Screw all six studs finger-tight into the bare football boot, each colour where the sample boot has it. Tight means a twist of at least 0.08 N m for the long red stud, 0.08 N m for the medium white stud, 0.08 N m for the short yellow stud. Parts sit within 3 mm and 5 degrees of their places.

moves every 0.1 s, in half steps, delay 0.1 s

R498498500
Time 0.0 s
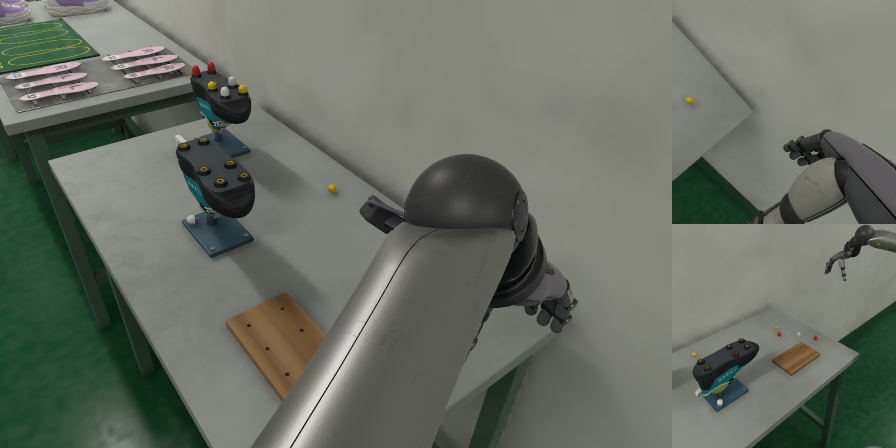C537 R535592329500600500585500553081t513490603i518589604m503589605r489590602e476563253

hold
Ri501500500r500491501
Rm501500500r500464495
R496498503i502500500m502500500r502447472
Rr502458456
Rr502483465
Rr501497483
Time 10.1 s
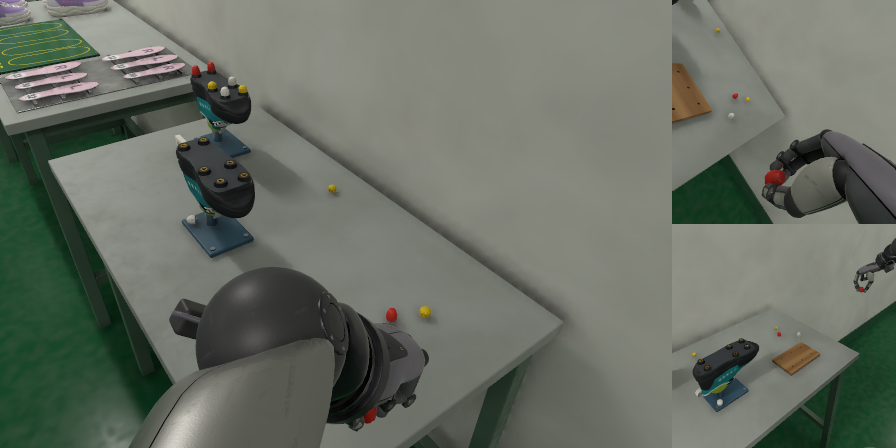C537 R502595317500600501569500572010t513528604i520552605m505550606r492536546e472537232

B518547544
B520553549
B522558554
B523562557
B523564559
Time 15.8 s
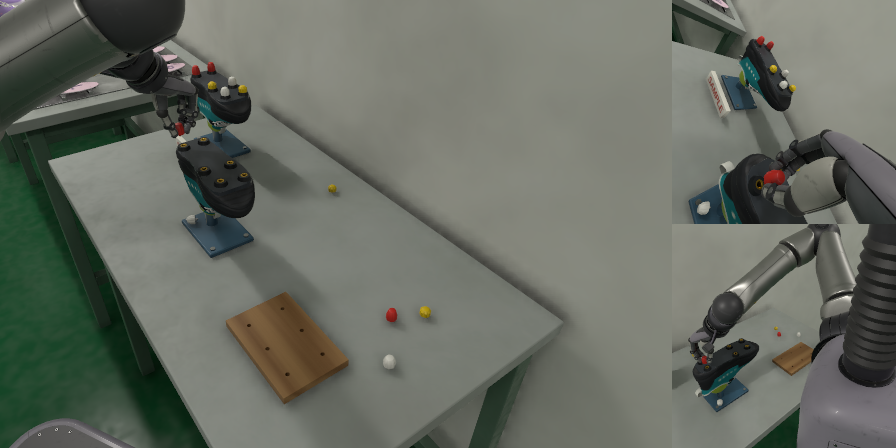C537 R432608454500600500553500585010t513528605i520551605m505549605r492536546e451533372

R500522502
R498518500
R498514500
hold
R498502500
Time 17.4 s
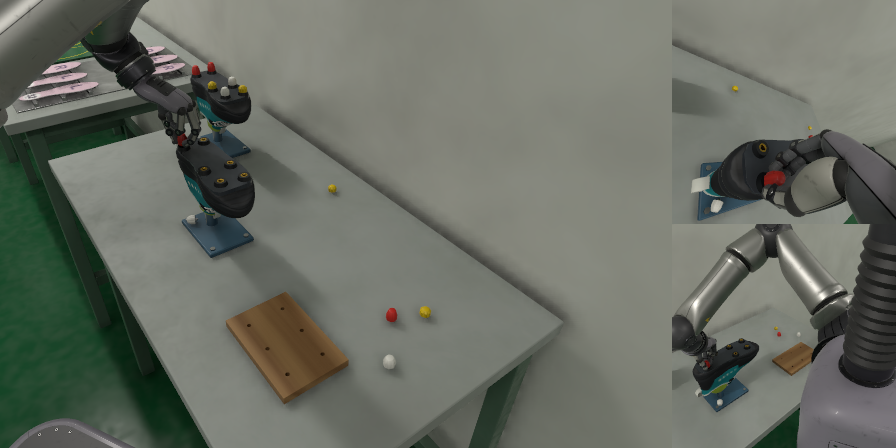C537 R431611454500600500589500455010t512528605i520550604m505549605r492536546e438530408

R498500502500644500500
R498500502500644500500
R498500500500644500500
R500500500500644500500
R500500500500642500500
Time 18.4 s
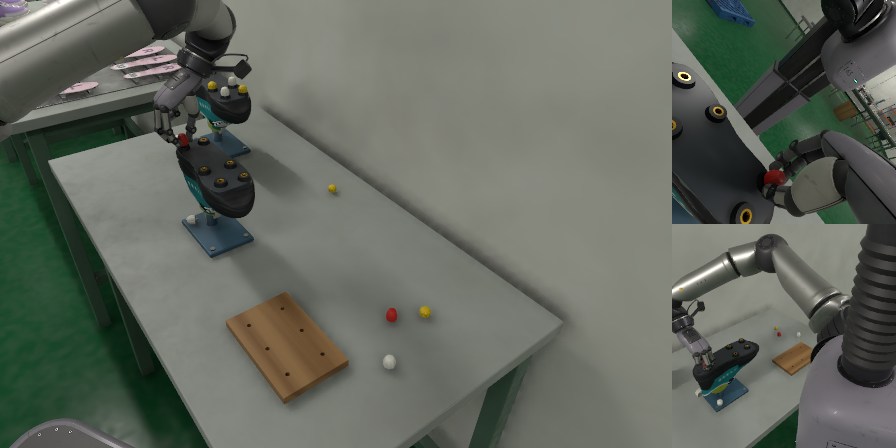C537 R431611456501600500406501466009t512528604i520550604m505549604r492536546e450542397

R497500496500644500500t505517494m500494498
R497500496500644500500
R496498499502638500500t504513496i498494498m500496498
R494496499504602501500t501504499i499498499m500498499e503496419
R494494499t500499500i500501500m500501500
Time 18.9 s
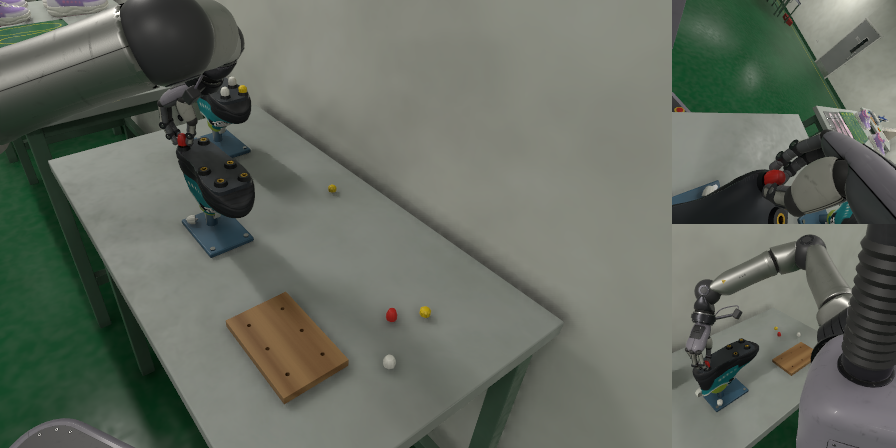C537 R432611455501600500423501564010t512527605i520551605m504549605r492536546e455543373

R496496499502476502500t500498500i501502500m500502500
R496496499500412498500t501497500i501503500m500503500
R498498500500372500500t501497500i500504500m500504500
R496498503500360502500t501495500i500504501m500507500r500499504
R496500503500356502500m501506500r500498506
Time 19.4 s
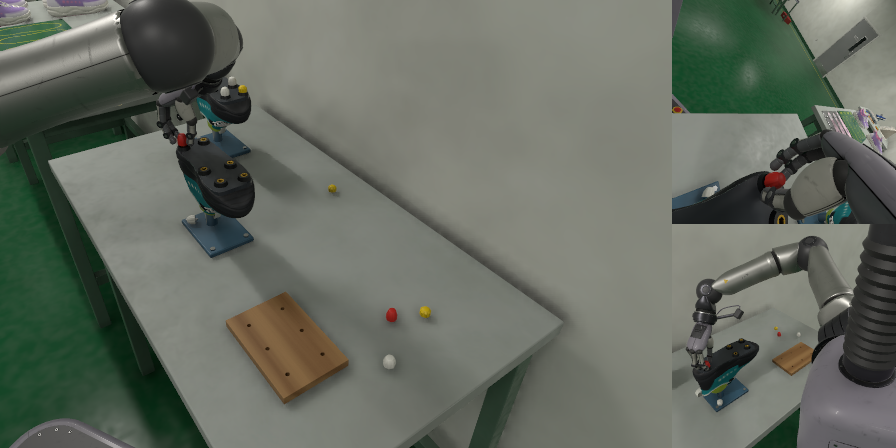C537 R432611455500600500401500512020t512523605i521556605m504555605r492535547e455545385

R496498501500356500500i499502501m501503500r500498507
R496498499500356500500i499501500
R498498498500356500500r500500503
R498498498500356500500
R498498500500356498500i500501500
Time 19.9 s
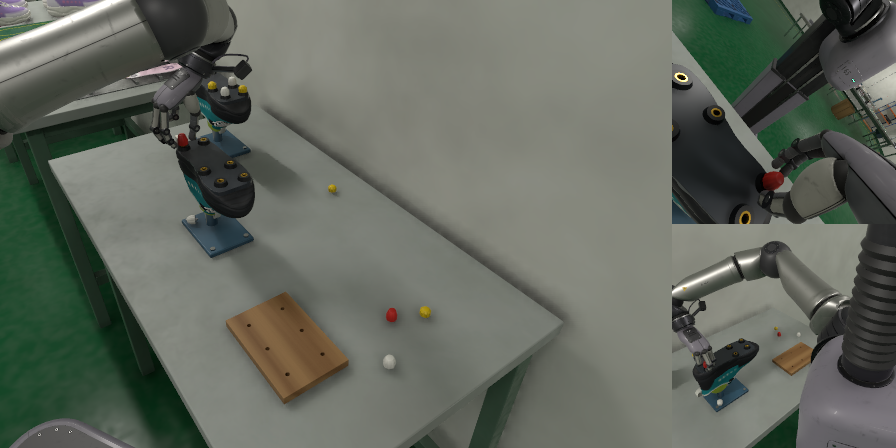C537 R430611455499600501446500416025t512520605i520557605m505558605r492534555e446545406

R498498500500358498500e465476539
R498498500500358498500e467460523
R498498498500358498500
R498498498500356498500
R498496498500356500500
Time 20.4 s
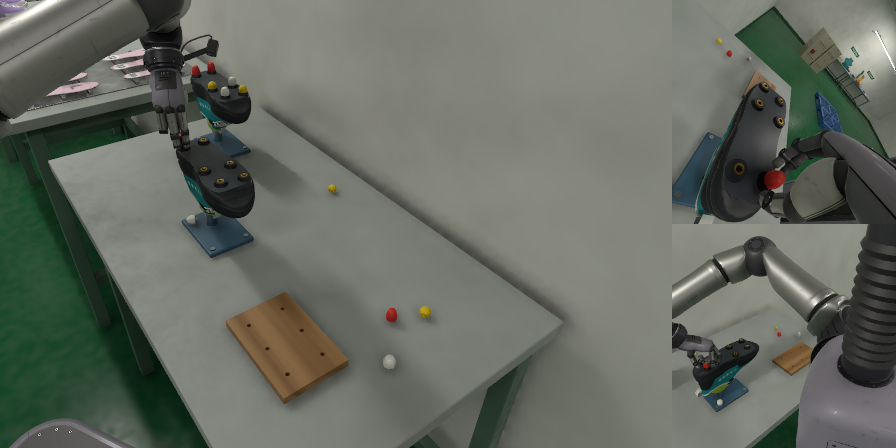C537 R431611454500600500541500409026t512520605i520558605m505558605r492534555e440538411

R500498498500358500500
R498498498500358500500
R498498500500358500500
R498498500500358500500
R498498500500358500500
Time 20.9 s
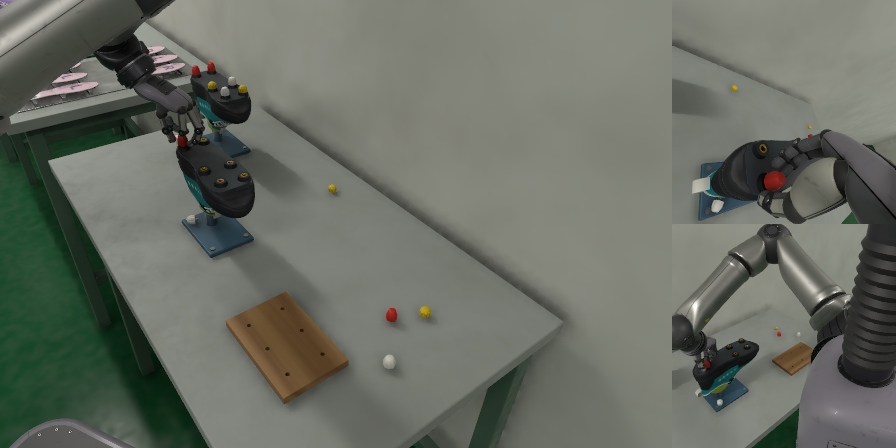C537 R431611454500600500600500497026t512520605i520558605m505558605r492534555e446533397

R498498498500358500500
R496498499502364500500t500505500i500496500m500496500
R496498499502398498500t500506500i500495500m500495500
R496498501502438498500t500506500i500495500m500495500e518536441
Rt500505500i500494500m500495500
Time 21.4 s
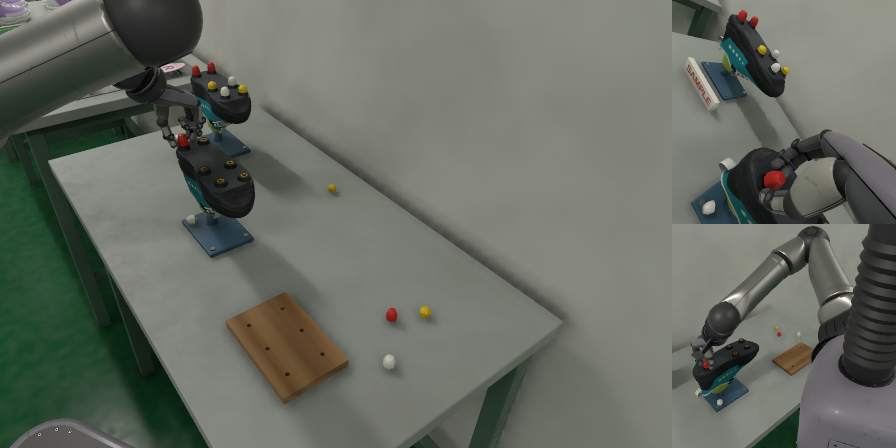C537 R432611454501600500556500583016t512525605i520554605m505554605r492534555e454540374

R498498502500492500500t500505500i500494500m500495500
Rt500501500i500494500m500501500
Rt501506498i500498499m500498499
R498500500t501512496i499496498m500495498r500500498
R498500500500508500500t502514495i499495497m500494497
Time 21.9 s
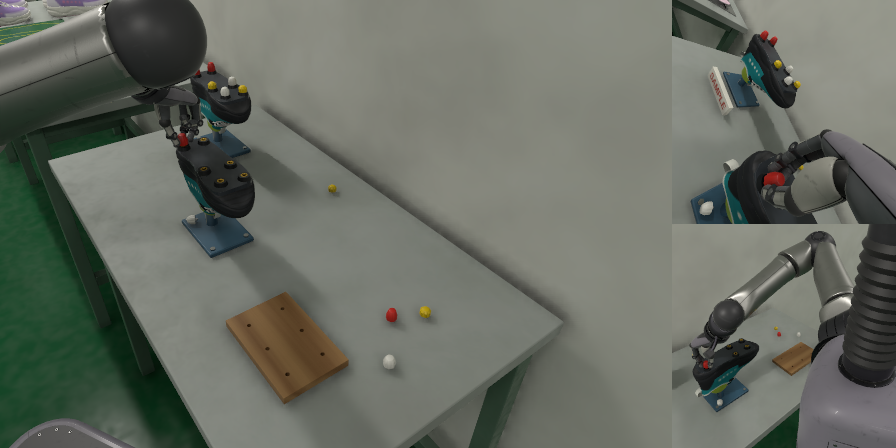C537 R432611454500600500553500585011t512528605i520550606m506551605r492534554e455541373

R500500500500550500500r500500497
R500500502500596500500i499494498m499494498
R498498502500630500500t501512496i498493498r500500498
R498498502500640498500t500513496r500500498
R500498502500644498500t501515495i498493498m500493497r500500498
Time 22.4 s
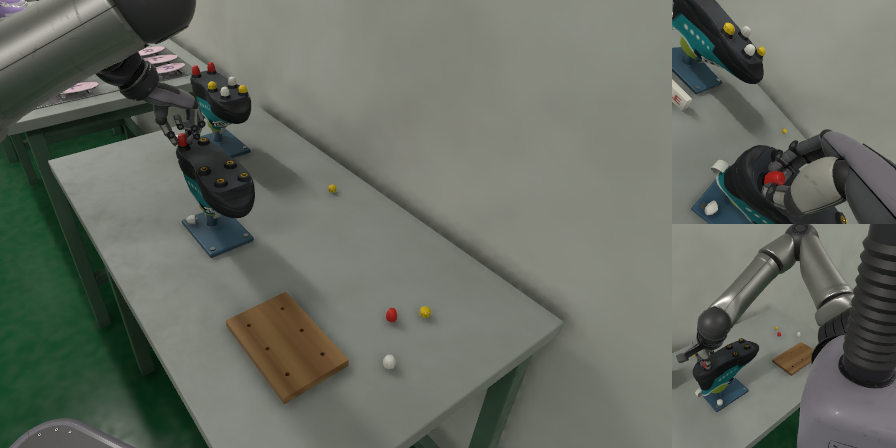C537 R431611454500600500598500521010t513528604i520550605m505550605r492534551e448534391

R498498500500644498500t501517494i498492497r500500498
R498498500500644500500t502518494m500493497r500500498
R498498498500644500500r500501498e476526564
R498498498500642500500
R498498498500642500500
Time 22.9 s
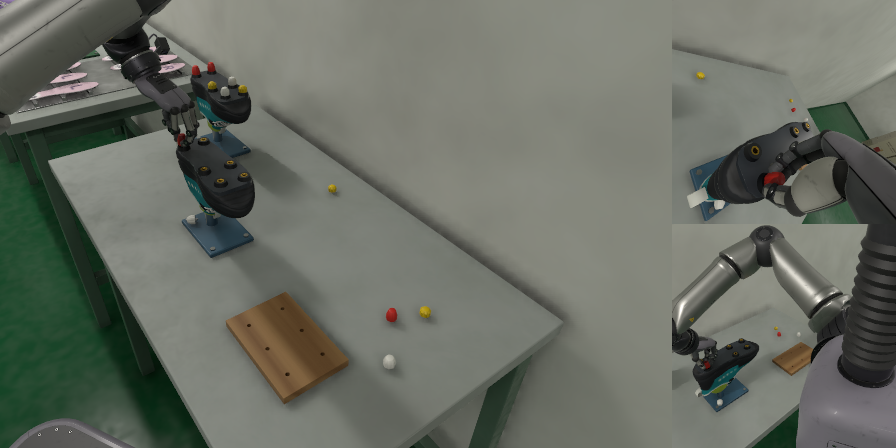C537 R431611454500600500570500428010t513528604i520550605m505551605r492535548e441536409

R498498498500642500500
R495498497500642500500r500501499
R495498497500642500500
R496498499500642500500
R496498499500644500500
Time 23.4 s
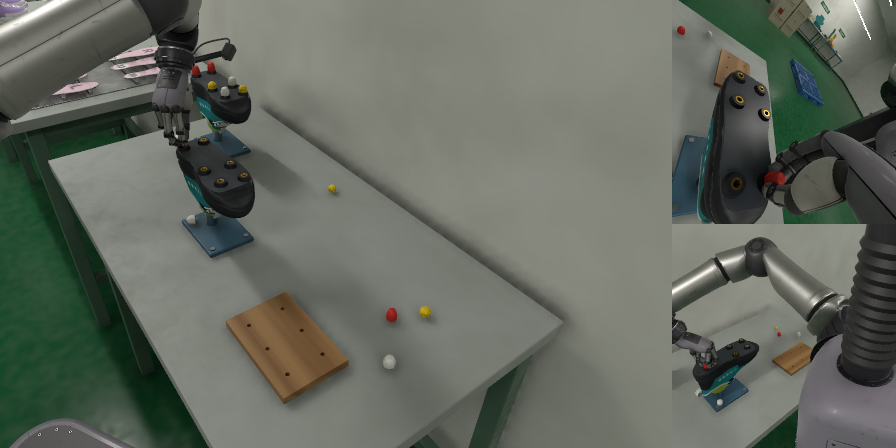C537 R431611455500600501456500410009t513528604i520550605m505550605r492536547e444542409

R496498499500644500500
R496498499500642500500
R496498499500642500500
R496498499500642500500t500517493e543514387
R496498499500644500500
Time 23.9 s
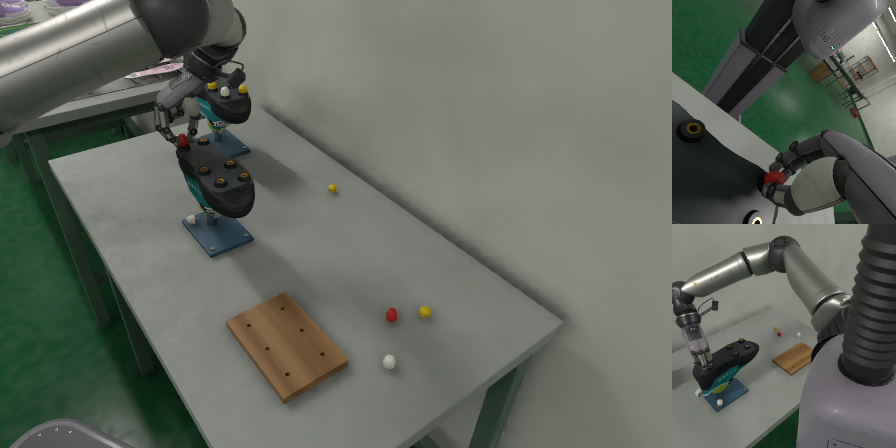C537 R431611455501600501401501488009t513528604i520550605m505550605r492536547e453543391

R496498501500644502500
R496498501500636502500t501513496i499494498m500494498
R496498503501600504500t501504499i500498499m500498499
R496500503t501499500i500501500m500501500
R498502502500478500500t501498500i500502500m500502500
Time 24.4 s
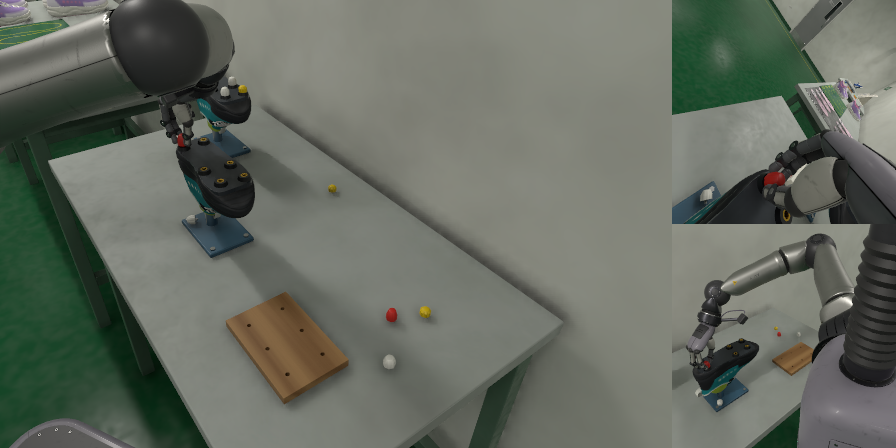C537 R432611455500600500427500569013t512526605i520551605m505551605r492536547e455543371

R500502502500414498500t501497500i500504500m500503500
R500500502500372498500t500497500i500505500m500504500
R498498502500358502500t500495500i500507500m500506500r500499504
R496498501500356502500i500504500m500505500
R494498501500356502500m500503500r500499505
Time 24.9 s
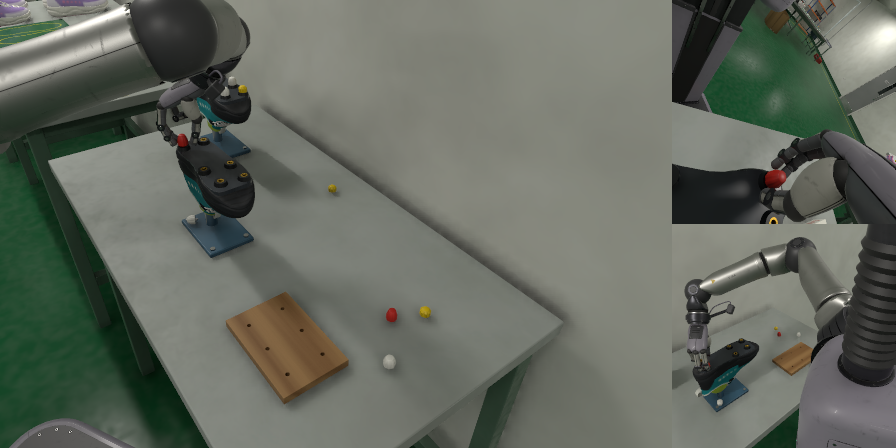C537 R432611455500600501401500489024t512521605i520558605m505558605r492535550e454545390

R494498501500356500500r500499505
R496498501500358500500
R498498498500358498500m501499500
R498498498500358498500r500500501
R498498498500356498500
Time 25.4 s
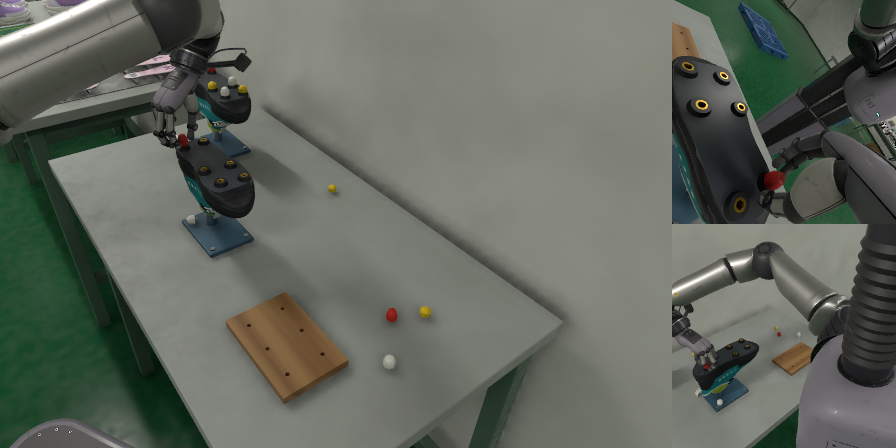C537 R431611455499600501465500406025t512520604i520558605m506558605r492534555e445544408

R498498500500356498500e465462525
R498498500500356498500
R498498498500358498500
R498498498500358498500
R498498498500358500500
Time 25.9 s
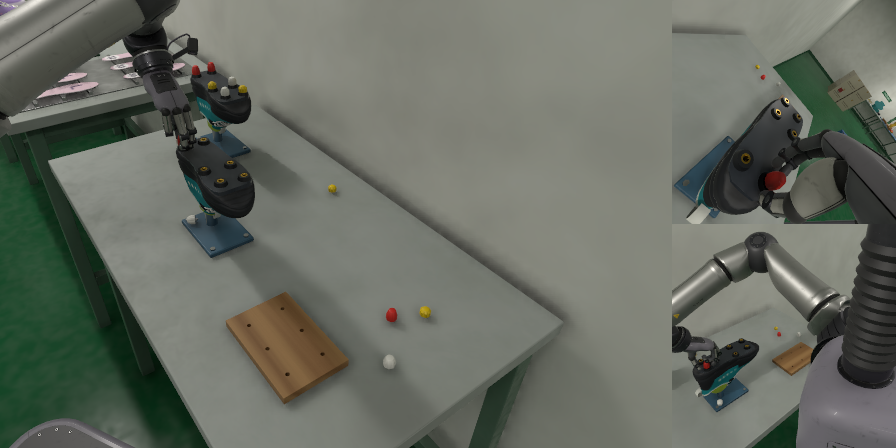C537 R431612454500600500577500436025t512520604i520558605m506558605r492534555e441536409

R498496498500358500500
R498496498500358500500
R498498498500358498500
R498498500500356498500
R496498501500356500500
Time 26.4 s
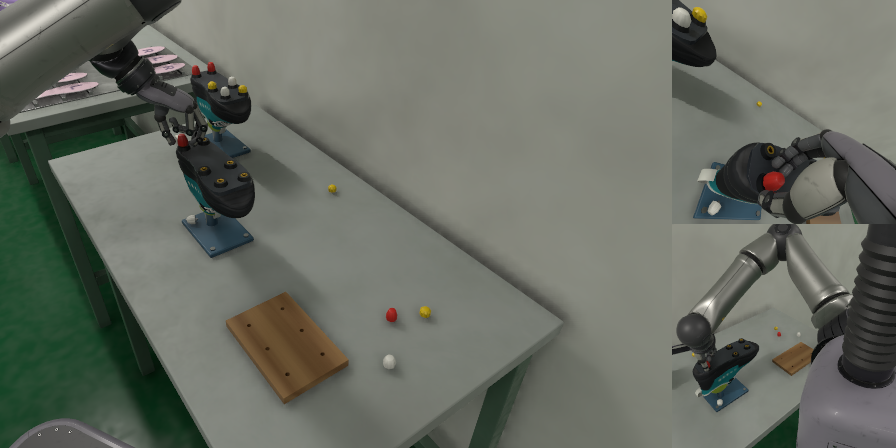C537 R432611454500600499592500540025t512520604i520558605m506558605r492534555e448533392

R496498501500364500500t500504500i500497500m500496500
R496498501502400500500t500505500i500496500m500495500e533548403
R498498500502440498500t500505500i500496500m500495500
R498498502502474498500t500504500i500496500m500495500
Rt500504500i500496500m500495500
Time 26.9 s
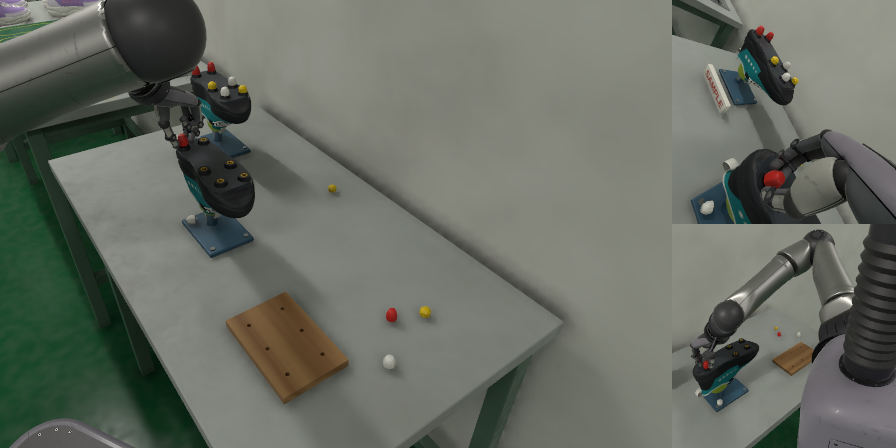C537 R432611454501600500553499585014t512526605i520553605m506552606r492534555e455541373

R498500500500498500500t500505500i500496500m499500500
Rt500500499i500496500
Rt500502499i499500500m500498499
Rt501508498i499497499m500494498
Rt501514496i499495498m500492497r500500497
R498500500500528500500i499494498
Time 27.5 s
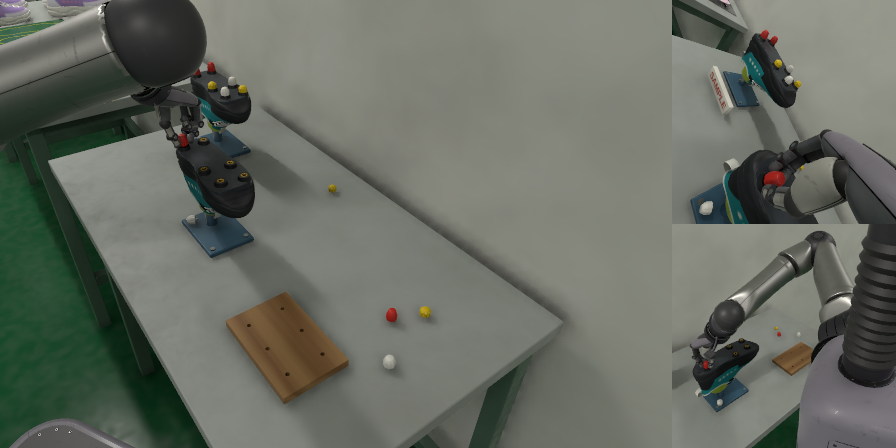C537 R432611454501600500553500585011t513528604i520551605m505550605r492534554e455541372

R498500500498574500500
R500500502498616500500r500500498
R500500502500636500500r500500498
R500498500502642498500t501515495i499493497m499493497r500500498
R500498500502644498500t502517494m499492497r500500498e454498607
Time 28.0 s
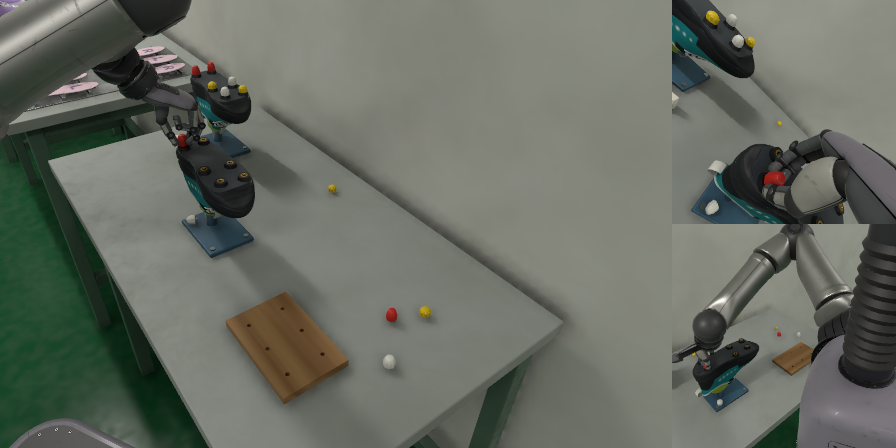C537 R432611454500600500598501521010t512528604i520550605m505549605r492534551e447533394

R498498500500644498500t502518494r500500498
R498498500500644500500i498494498m500493497r500501498
R500498500500644500500
R500498498500644500500i498493498
R500498498500644500500r500501499
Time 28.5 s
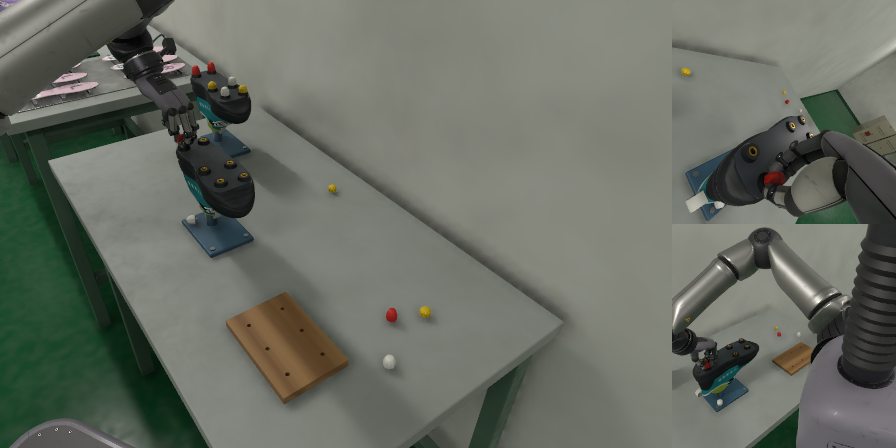C537 R431611454500600500552500415009t512528604i520550605m505549605r492535548e440537410

R500498498500644500500
R500498498500644500500
R498498498500644500500
R498498498500644500500
R500498498502644500500
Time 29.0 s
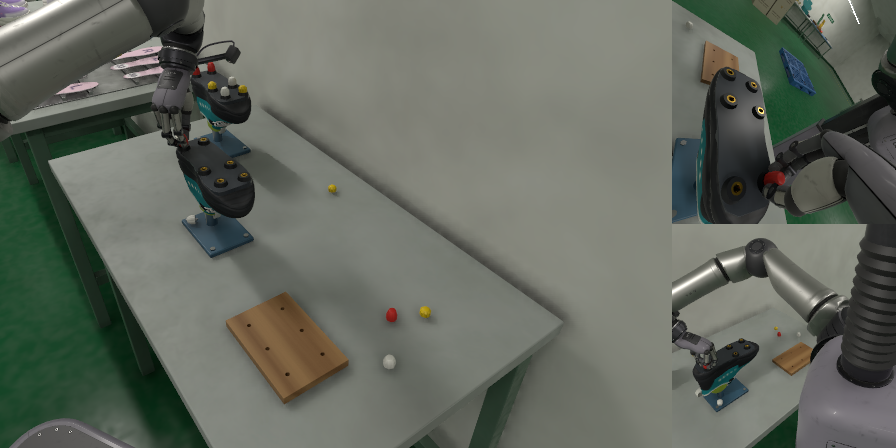C537 R431611455500600500456500410009t512528604i520550605m505549605r492536547e444542409

R500498498502642500500
R498498498502642500500
R498498498500644500500e548514391
R498498498500644502500
R498498498502644502500
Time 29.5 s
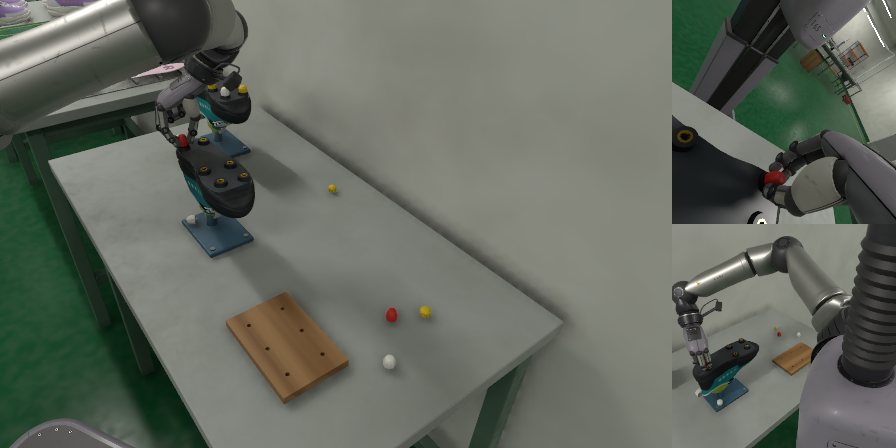C537 R432611455501600500400501499009t512528604i520550605m505549605r492536547e454544388

R498498498502644500500
R496498501502622500500t501508498i499496499m500496499
R496498501502580502500t500499500i500499500m500499500
R496500501502514502500t500498500i500501500m500501500
R498500500502442500500t501498500i500503500m500502500
